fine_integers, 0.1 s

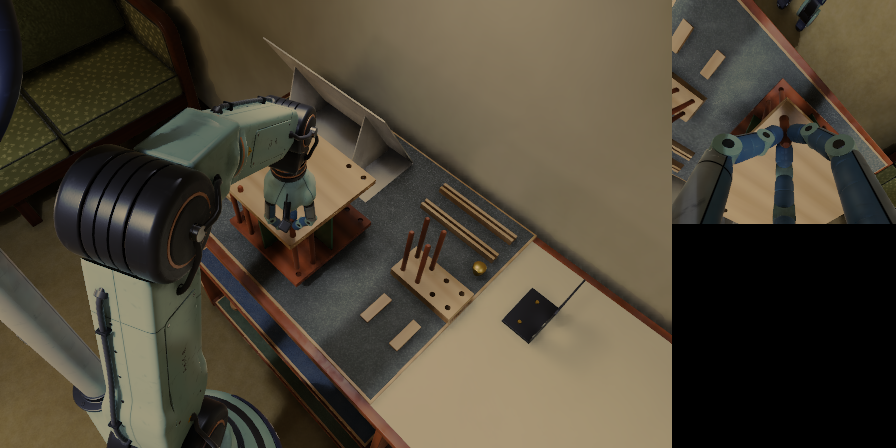R 364 191 1099, -4 1 -100, -26 96 2, 7, tips 0 -10 146, 10 6 148, -10 6 147. Base. Camera 62 -248 1876, 38 40 -83, 73 -69 0
36393,19057,109857,4115,-30801,-272,660,0,-961,14641,1014,647,14751,-1047,639,14699,0,0,0

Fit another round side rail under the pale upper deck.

36395,19061,109574,4116,-30815,-280,0,0,-244,14270,-337,85,14014,247,108,13976,-5,0,0
